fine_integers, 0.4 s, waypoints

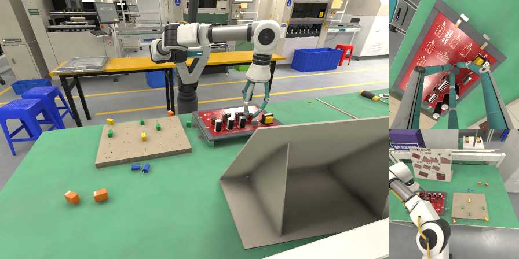R 766 45 38, -7 0 -100, 99 9 -7, 17, tips 0 -13 200, 16 6 204, -14 3 202. Base. Camera 1366 -376 398, -81 26 -53, 30 95 0
76563,4483,3765,-20906,-22776,756,1668,0,-1303,19963,1560,625,20358,-1415,257,20189,0,0,0

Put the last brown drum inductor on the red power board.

76677,3555,6727,-21183,-22476,765,2991,0,-2284,19964,2220,1176,20106,-2126,1007,20091,-2,2,0
